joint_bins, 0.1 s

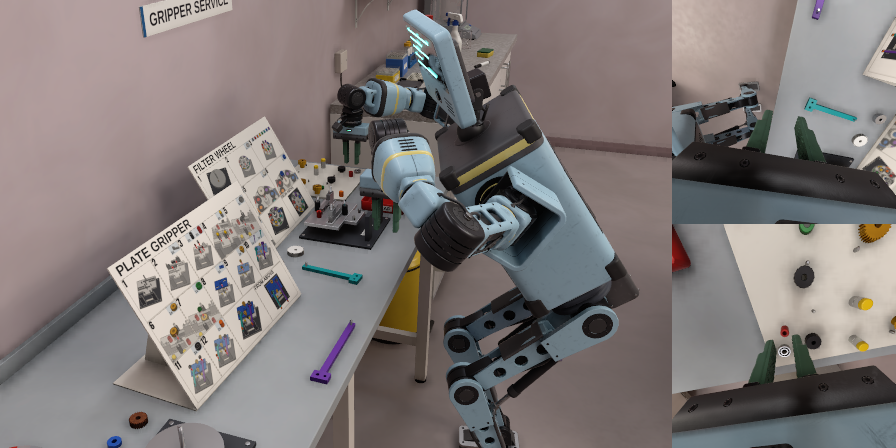R joints 135 72 -88 105 96 -100 -41, 482 -412 66, 0 0 -100, 97 -25 0, 24. L joints 156 64 -86 130 -57 105 -33, 350 270 171, -1 1 -100, 97 -24 -1, 32. Torso joints 277. Base. Camera 321 1596 828, 10 -89 -44, -99 -10 -1

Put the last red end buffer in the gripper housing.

127 128 128 128 128 129 128 55 128 128 128 128 128 128 128 75 128 128 128 128
